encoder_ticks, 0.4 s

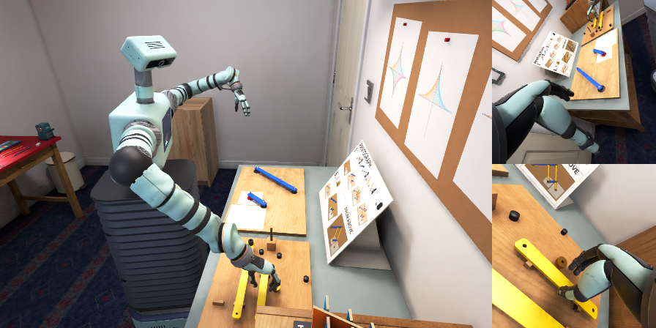R joints 76 102 -117 100 33 -14 90, 410 -549 53, 0 0 -100, 97 -24 0, 32, tips 12 17 105, 18 62 105, 4 61 105. L joints 20 85 5 106 140 -93 -9, 420 368 273, 0 0 -100, -50 87 0, 81, tips 13 10 103, 18 -89 104, 3 -90 105. Torso joints 245. Base. Camera 348 -1105 734, 5 88 -46, 100 -8 -5
2913,3205,714,3189,2428,1890,3072,32,12,17,105,18,62,105,4,61,105,2275,3013,2105,3256,3636,991,1948,81,13,10,103,18,-89,104,3,-90,105,245,0,0,2048

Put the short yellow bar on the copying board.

2846,3189,766,3179,2353,1889,3147,31,12,17,105,18,62,105,4,61,105,2275,3013,2105,3256,3636,991,1948,81,13,10,103,18,-89,104,3,-89,105,245,0,0,2048
